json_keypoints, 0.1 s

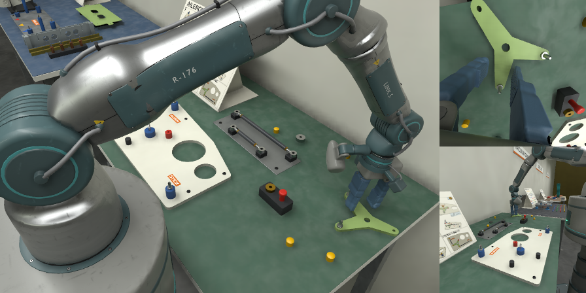R 619 -179 23, -11 6 -99, -87 48 13, 45. Base. Camera 2 -430 684, 47 61 -64, 79 -62 -1
{"arm": {"points": [632.1, -186.7, 142.4, 646.7, -195.1, 19.2, 590.4, -163.7, 27.6]}, "base": [0.0, 0.0, 0.000]}

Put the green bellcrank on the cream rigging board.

{"arm": {"points": [633.3, -186.8, 129.9, 648.4, -195.3, 6.8, 592.0, -163.9, 14.9]}}
